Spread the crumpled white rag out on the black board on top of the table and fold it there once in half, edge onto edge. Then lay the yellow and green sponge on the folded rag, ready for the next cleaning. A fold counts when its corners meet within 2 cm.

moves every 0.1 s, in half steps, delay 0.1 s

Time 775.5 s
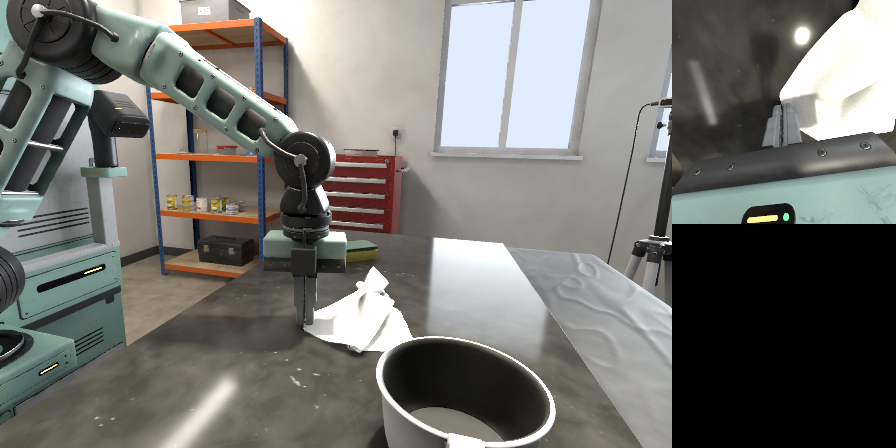C512 R489563369499600500600501501002e412467374

R436426468500480500500
R429446463500468500500
R431470464498462501500
R433486465498458501500
R433492465498460501500
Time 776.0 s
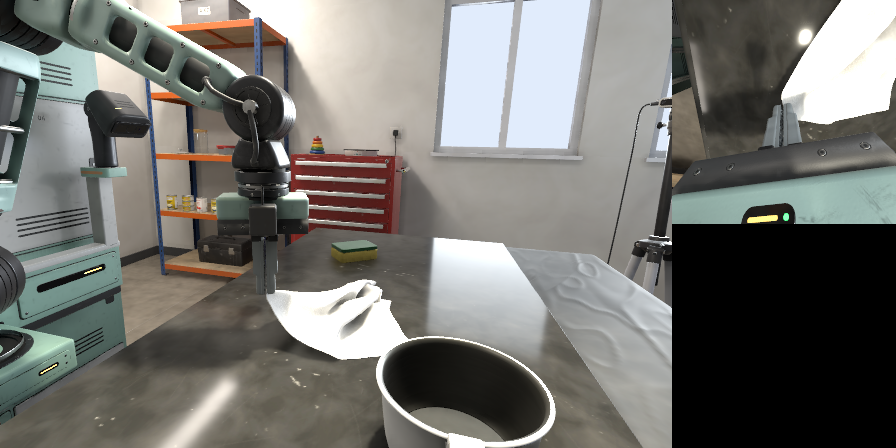C512 R473549361501600500597499523002e392459366

R427500460500460500500
R418508456500464500500
R416524456500476500500
R418538456502488499500
R425548461505496490500
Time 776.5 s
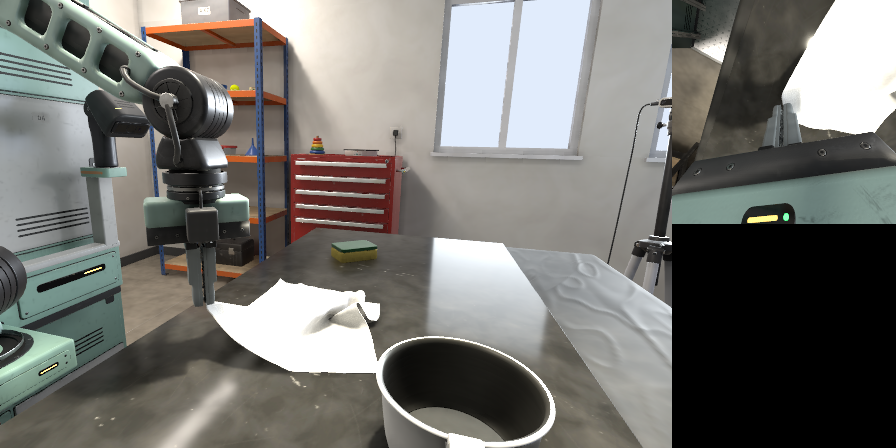C512 R457550351501600500588499548002e379456361

R435548466510500481500
R445542473510500478500
R459532480510500481500
R477518488507500489500
R490506495503500495500
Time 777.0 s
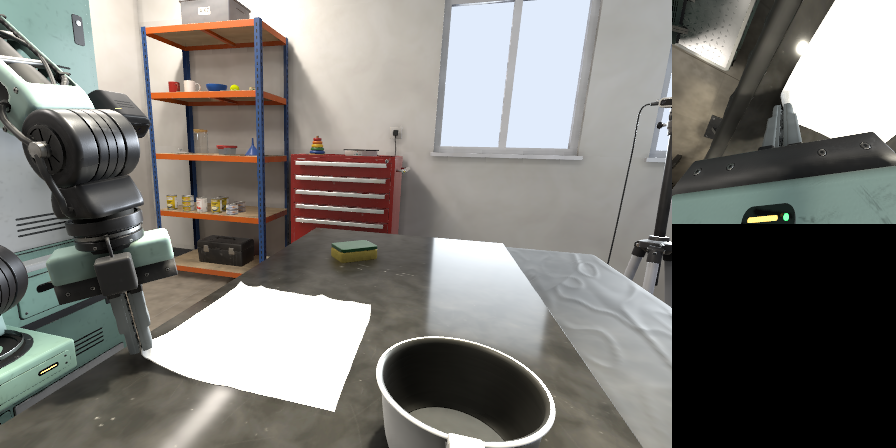C512 R441562343514599508586484549002e364456356

hold
hold
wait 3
R501500502
hold
hold
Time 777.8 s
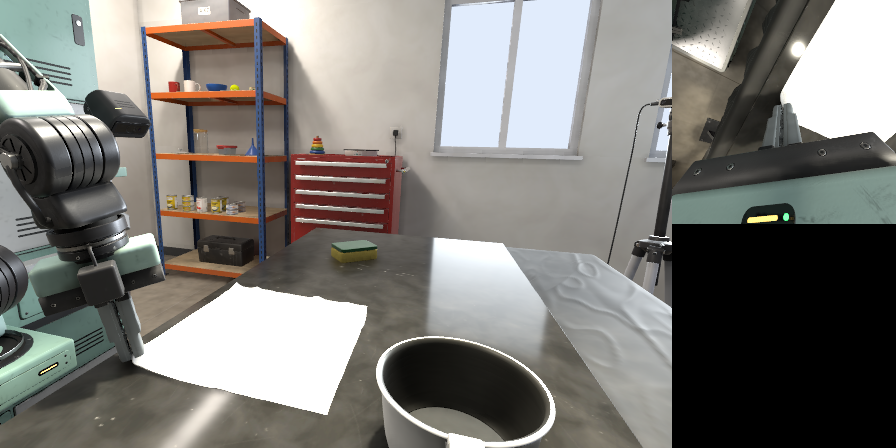C512 R441562343516598508586482548002e364456356

hold
R498498501500500500520
R498496501
hold
R500496500
R498496501
R498490501
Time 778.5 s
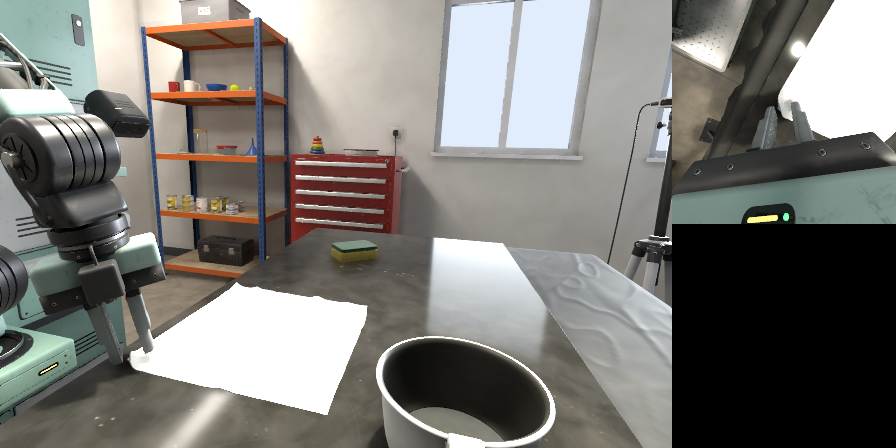C512 R441562343516598509586482548022e364456356

R497468500
R503446495500504500500
R531444487500514503500
R561460480501526507500
R586480474502534512500
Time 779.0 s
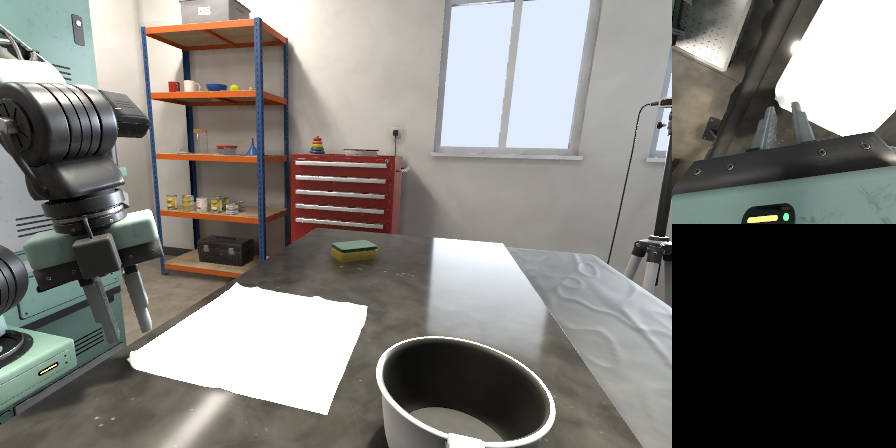C512 R444553341515599508588483544022e364456357

R593490474501536510503
R594498475501536510500
R594498475499536508500
R593498474499538508500
R593498474496538508500
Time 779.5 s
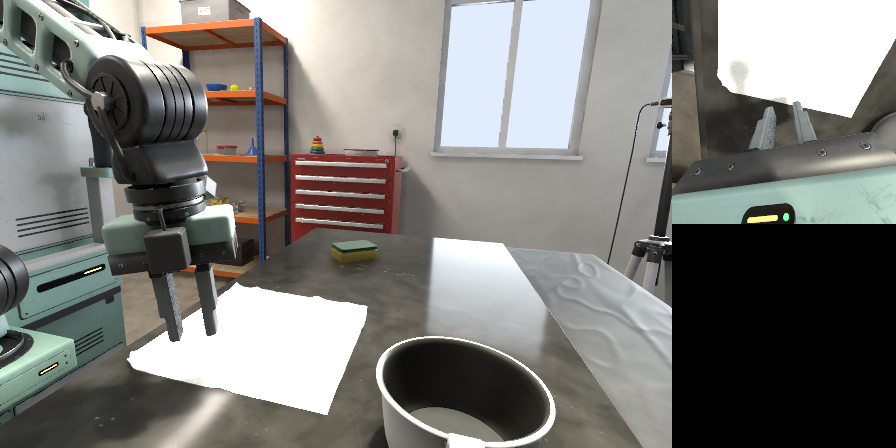C512 R467551335508600505599492515025e392459361

R595498472496538508500e609534518
R593500474498536507500
R594504475497536505500
R589512475497536505503
R568524482497526505500
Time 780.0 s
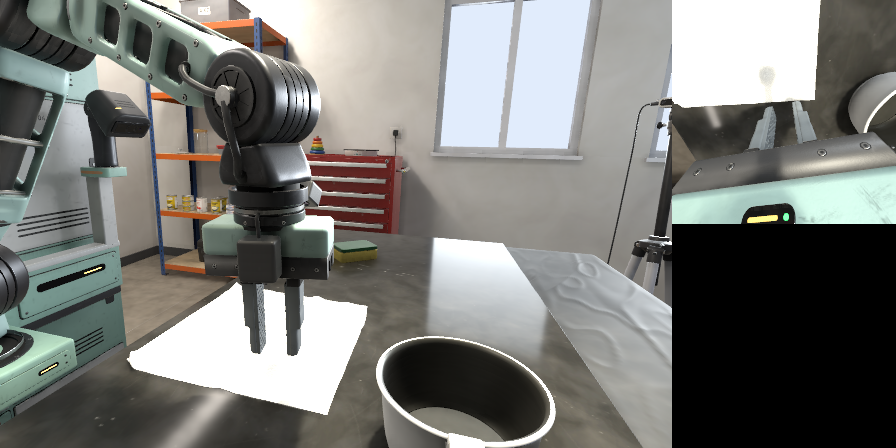C512 R490551328502600501599498483025e418469363

R541534486497516503500
R517528496
hold
R498500501
R497496500500500500500
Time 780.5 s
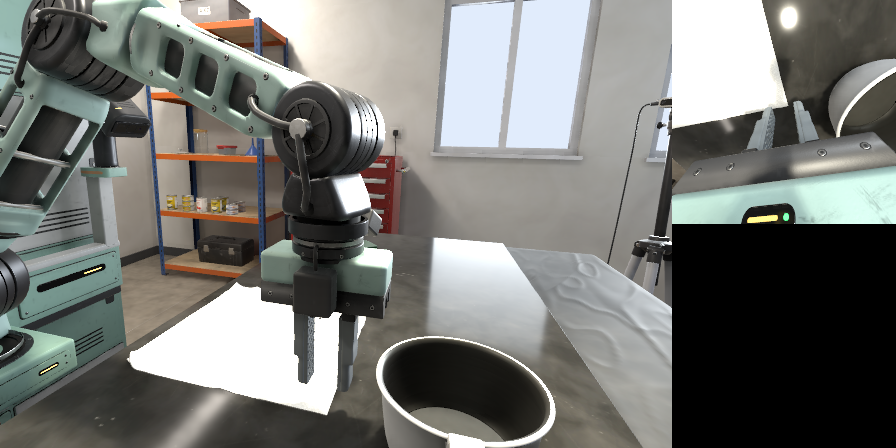C512 R498557326500600500596500473028e425473363

hold
R498498501
hold
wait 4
R497496500
hold
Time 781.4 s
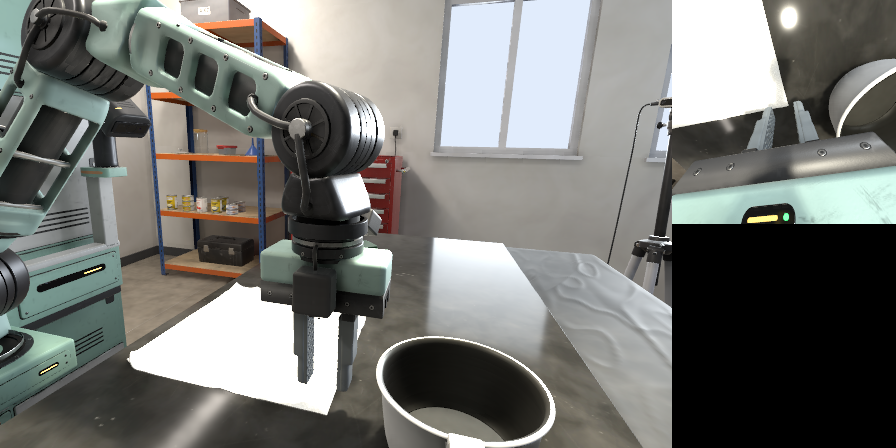C512 R498557326500600500596500473028e425473363

hold
hold
R498514504
R497530505
R498540507
R497534505500502500490
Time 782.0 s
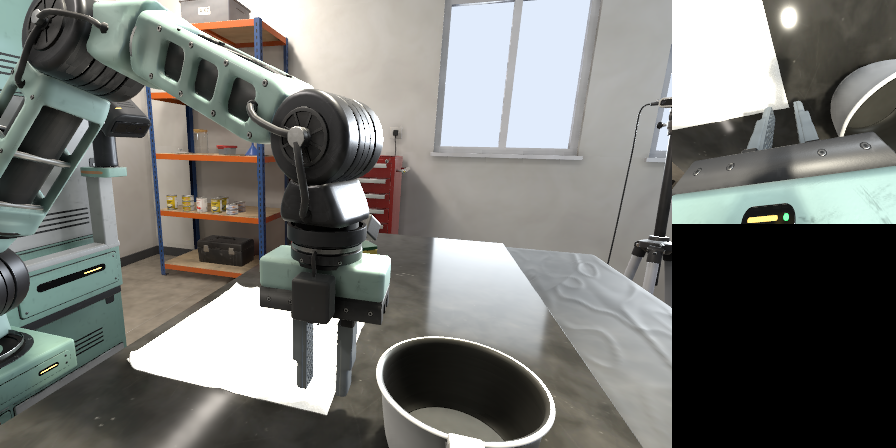C512 R497560326500600500596500473028e426474363

R494520505
R491508505500500500482
R491500505
R490500503500500500472
R490502503
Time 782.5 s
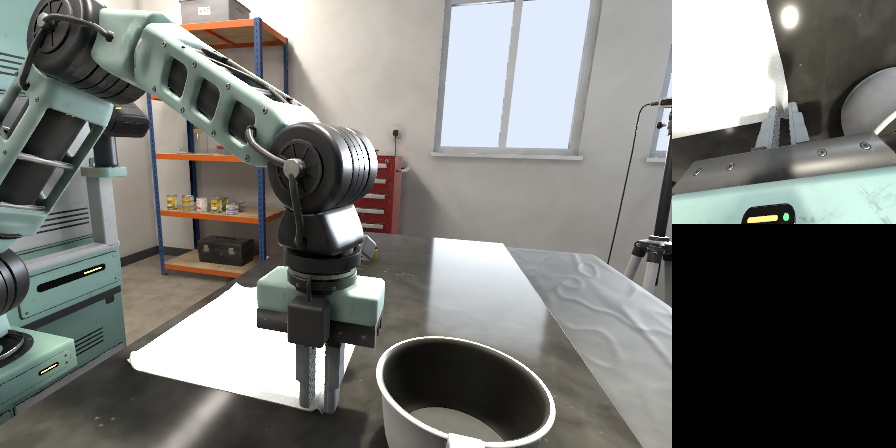C512 R496564327500600500596500473002e426474364

R490502503
hold
hold
hold
R494476502500500497500
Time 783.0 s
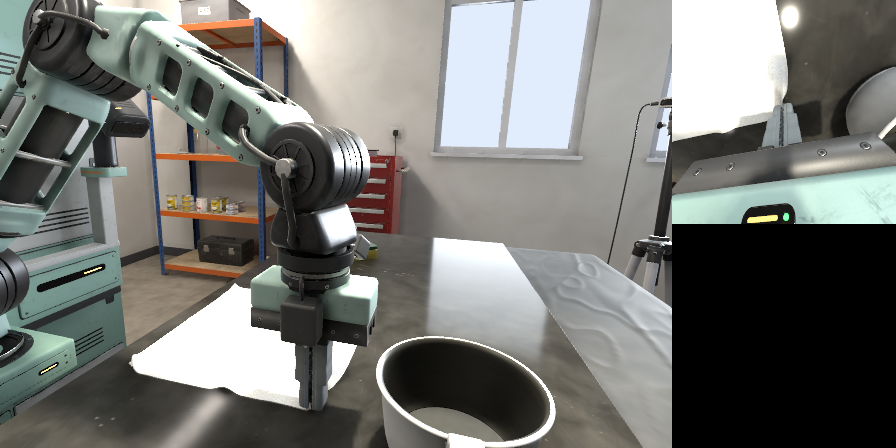C512 R495564327500600500596500473002e425473364

R487448503499500496500
R475418508499500493500
R463408513498500491500
R446410517498500491500
R432420521496500493500
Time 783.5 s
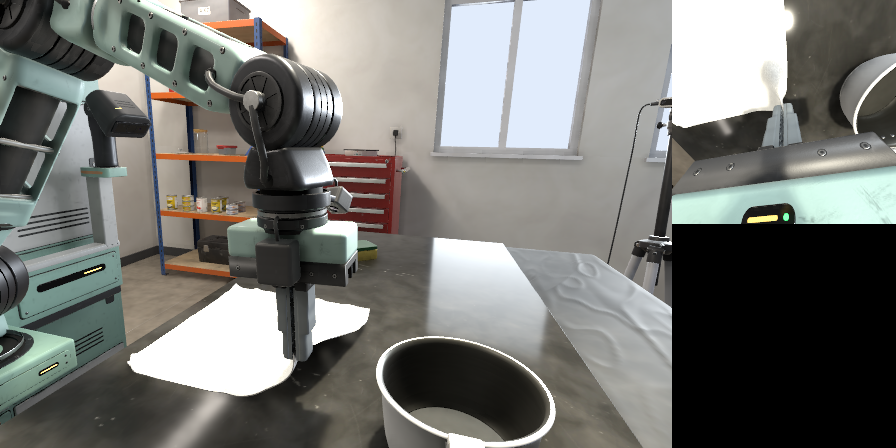C512 R488547329506600499596494473002e411465365

R418438527496500493500
R409456532498500491500
R405478539499500493500
R406494543499500493500
R406512550498498494500
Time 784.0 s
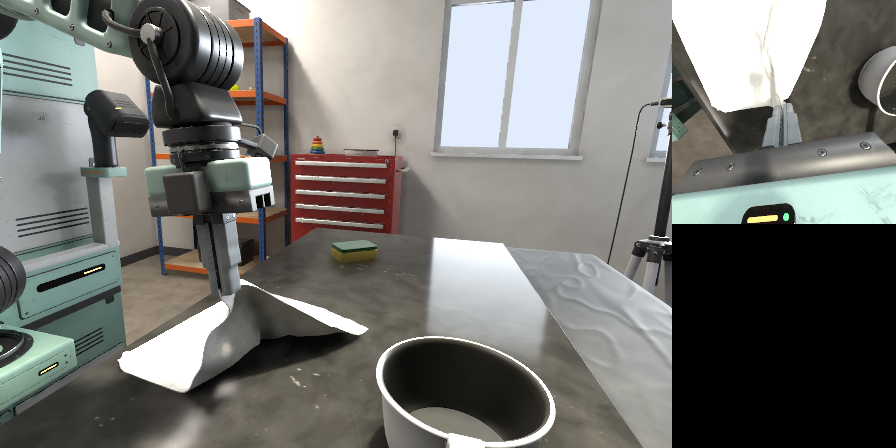C512 R467539337512599497595487473002e381457360

R412526554496498493500
R417540554498500494500
R421548549499500493500
R422558535499500493500
R428562517498500491500e434512475
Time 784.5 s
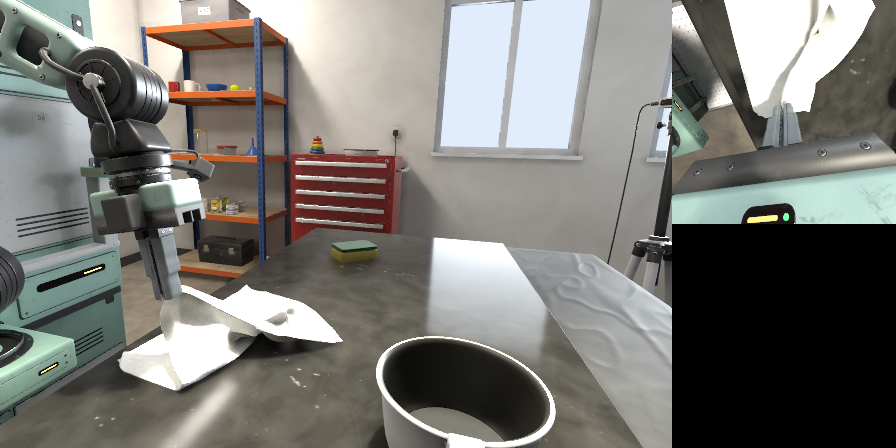C512 R447549349519598495595481474002e358457353

R454556492498500491500
R481540474498500491500
R498522476
hold
hold
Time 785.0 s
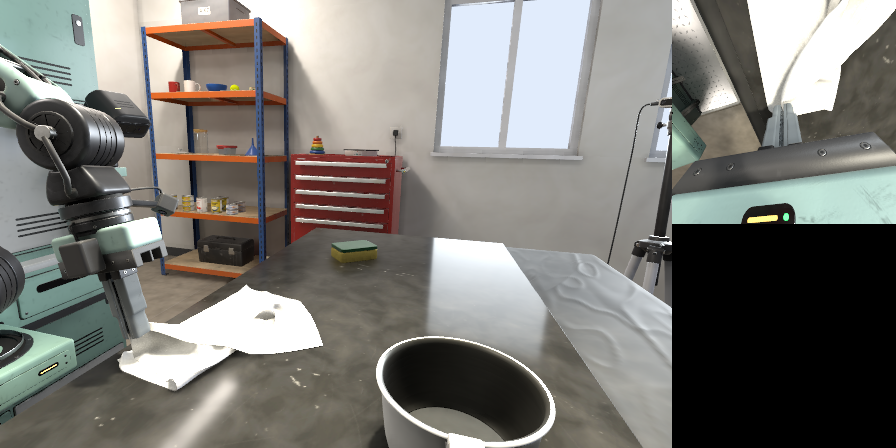C512 R441558345524597494593476474002e353458351

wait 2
R500498500
R497502497502504499500
R496508493503512497500
R494514490504518499500
R494514490504520499500
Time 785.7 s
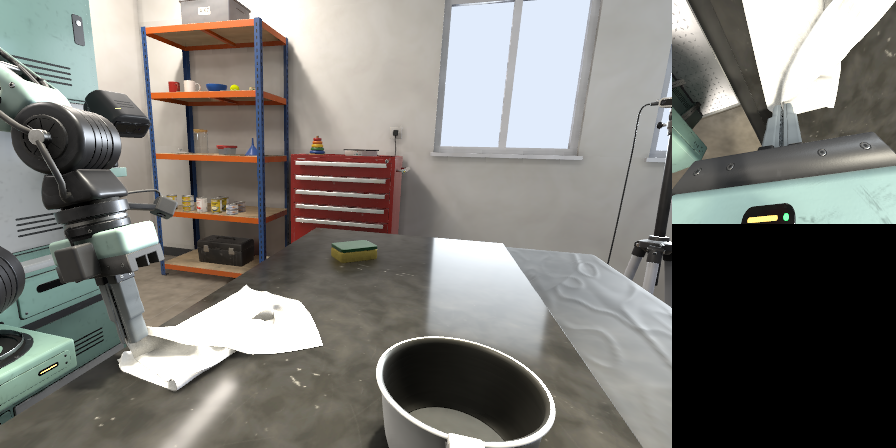C512 R441559344524597494592475469002e353458351

R494512492503516500518
R496504495
R499498498500502500500
R500494500
R498494501
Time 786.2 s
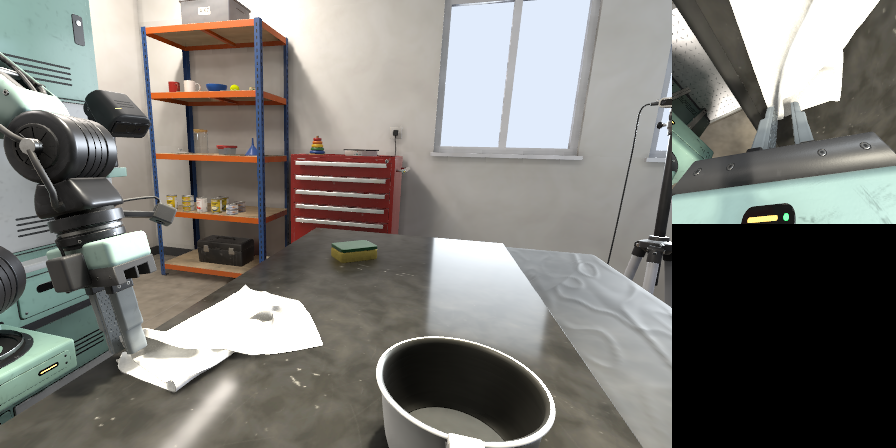C512 R440560343524597494589476461020e354458352

R497494503
R497486503
R498472501
R498462501e478502527
R505458503501504502500e493498551
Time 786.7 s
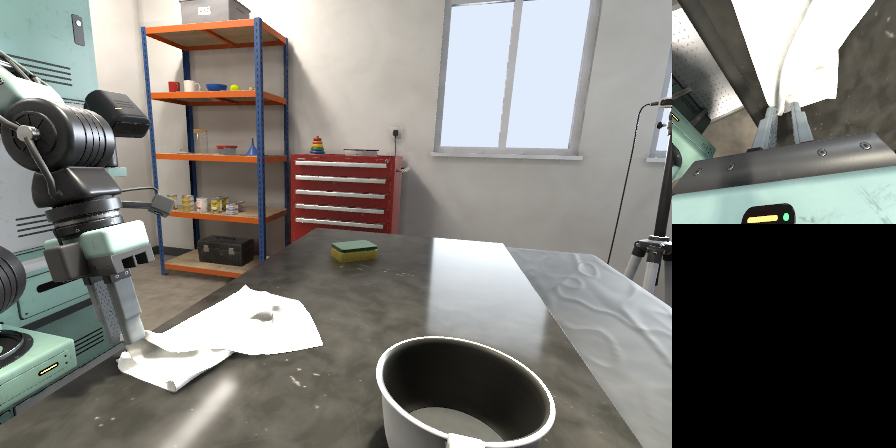C512 R440556343524597494589476461020e351458353

R529462509505516503500e527492548
R554470517508526506500
R569484520509532508500
R575494520509534508503
R576500519509536508500
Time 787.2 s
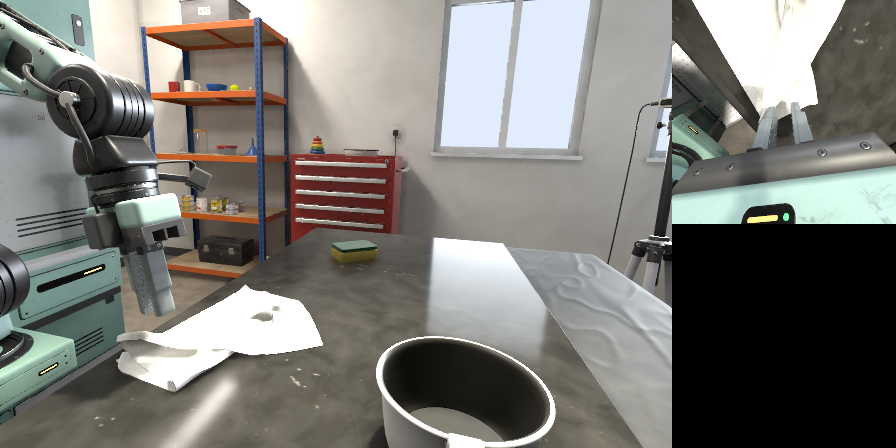C512 R450550346519598495581482445020e360457360

R576500519508536506500
R576500519506536508500
R575500520506536508500
R575502520506534508500
R574502519506536508500
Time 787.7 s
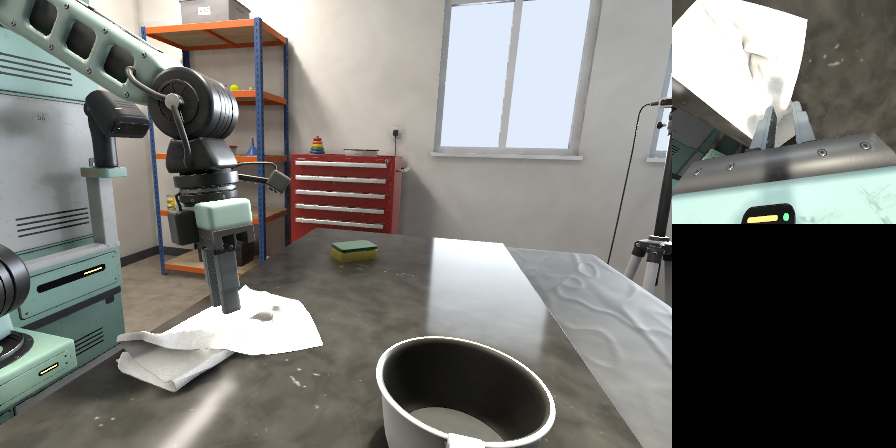C512 R470550351510600497560492420023e387458362

R574502519505536509500
R576502519505536509503
R575508518504534507500
R567518517504532507500
R549530514502524506500
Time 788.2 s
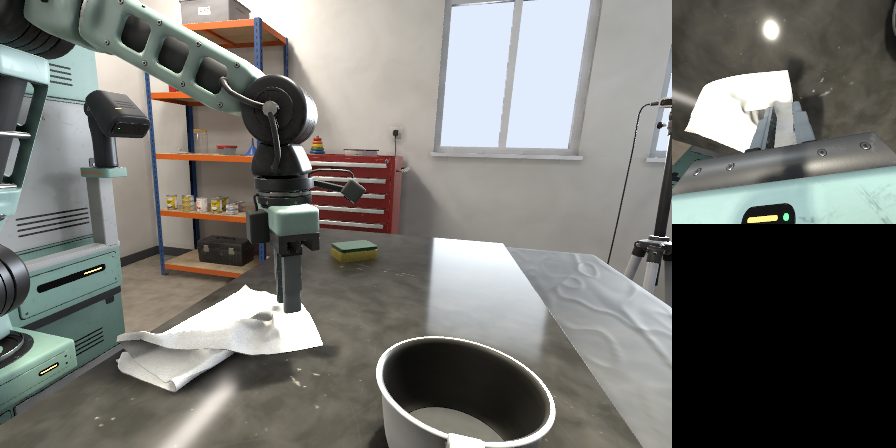C512 R488552355502600500534499406023e408464364

R528534508500514503500
R511524504500506500500
hold
hold
hold
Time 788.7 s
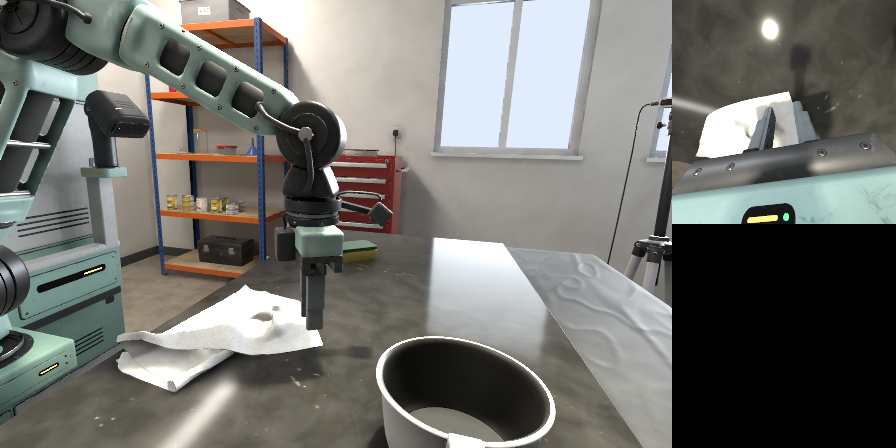C512 R492557356500600500528500404026e413466364

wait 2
R500514500500498500500
R500530497
R500540497500496500500
R500534497500498500492
R498522501500498500500
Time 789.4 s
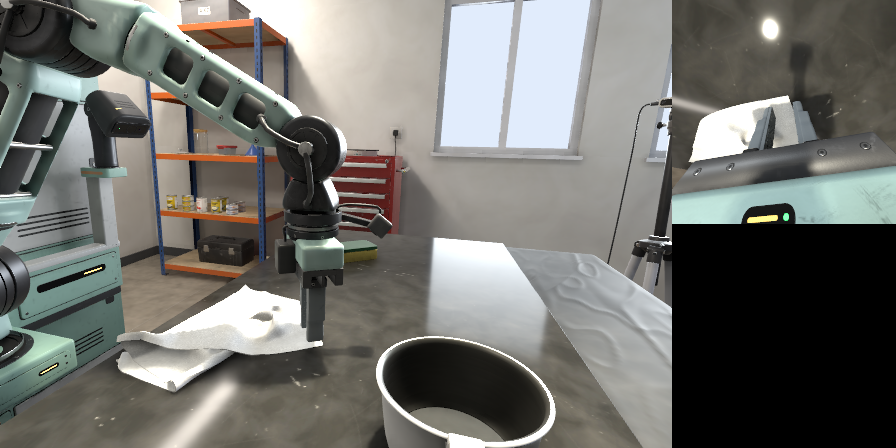C512 R492562355500600500530500404026e415467364

R497508505500500500483
R495500510
R495500510500500500475
R495500510
R496500508
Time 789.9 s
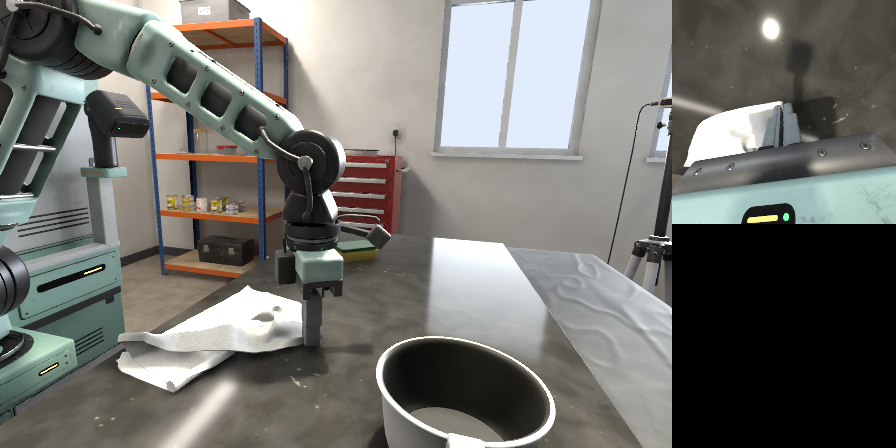C512 R492564356500600500530500405002e416468364

hold
R498500504
hold
hold
hold
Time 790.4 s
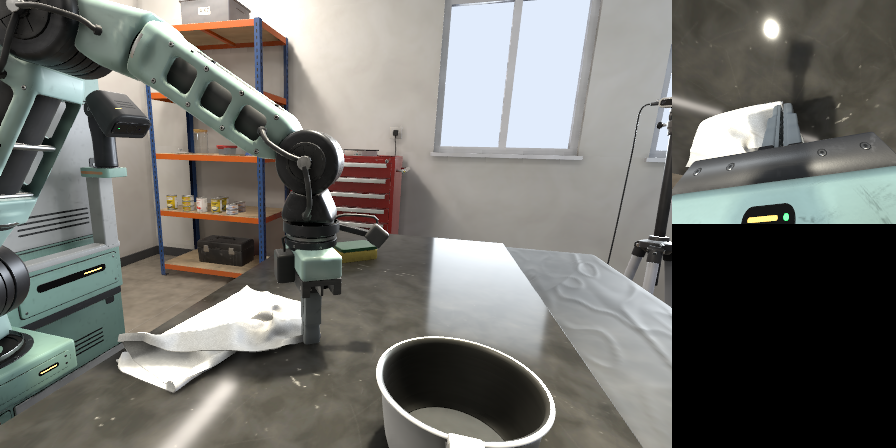C512 R492564357500600500530500405002e416468365

R495482504496492495500
R492460506495484491500
R485434516493476485500
R477422525491472484500
R465416540487470482500
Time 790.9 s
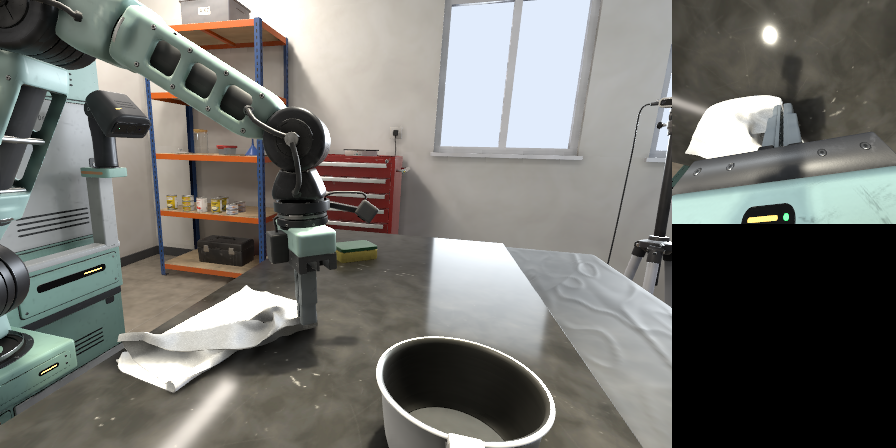C512 R490556359507600497541495409002e410465365

R455422549487470485500
R447432558486470483500
R440446559487468485500
R434466556484470485500
R433486551484470485500
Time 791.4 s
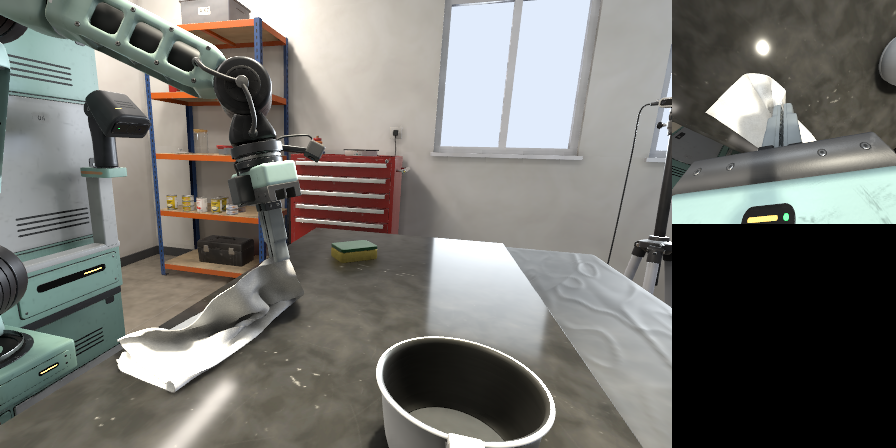C512 R477539373524596489562476425002e382457365

R435510547483470486500
R437530546483470486500
R446548548481472487500
R456552550481474487500
R473540539488480492500
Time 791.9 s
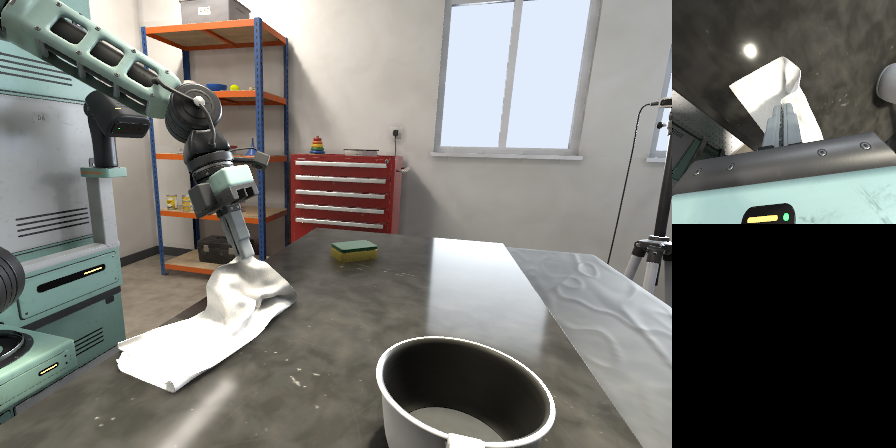C512 R463547384539591482574458447002e371456363

R487522522493488495500
R496512511496494498500
R496508511496494498500
R496506511495494497500e499500511
R498508510e496500519
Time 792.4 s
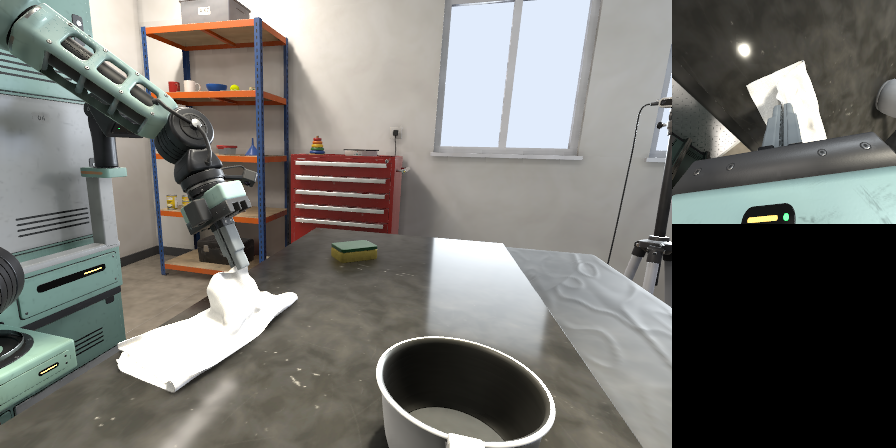C512 R461551388543588481576454455002e371456364

R498510507496496498500e497500524
R498510510496496498500e497500521
R496508511496494495500e494500521
R496508511496494495500e492502522
R496510511496494498500e492502525
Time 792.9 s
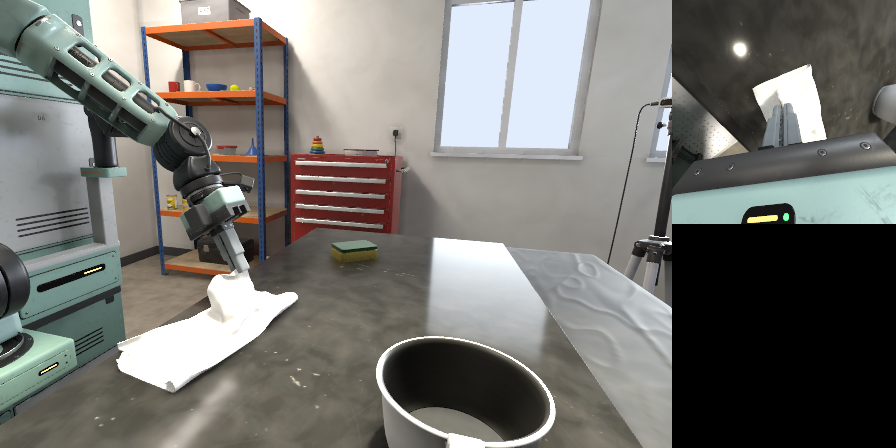C512 R461553390546587480577450459002e370456370

R496512514496494498500e493504532
R497514515495494497500e493504538
R499516517493492495500e495506538
R499512511495494497500e498504525
Re499502511
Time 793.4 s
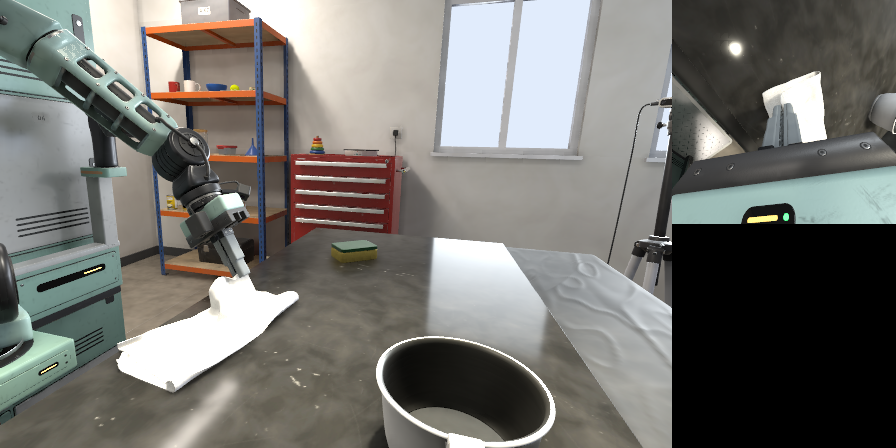C512 R460557393549585478577447466002e369457377

hold
hold
hold
R502512506e507504518
R508524512500500500518e511508538
R508524509
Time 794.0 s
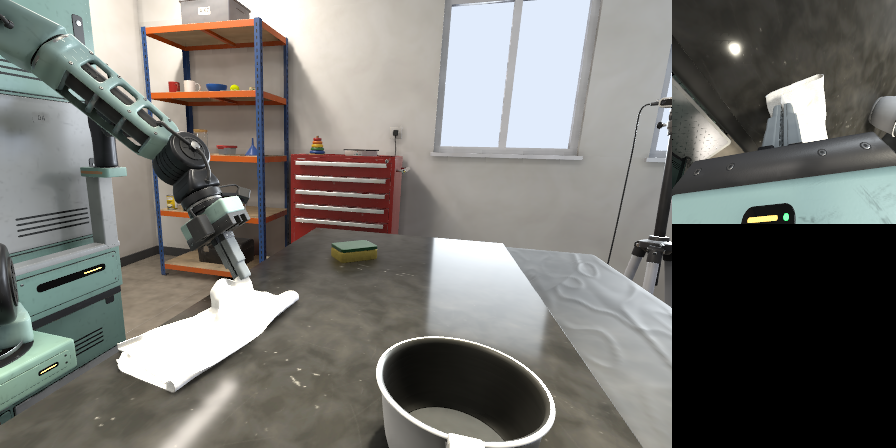C512 R461559394549585479577447466002e370458381

R504510505
hold
hold
R498498501
R498496501
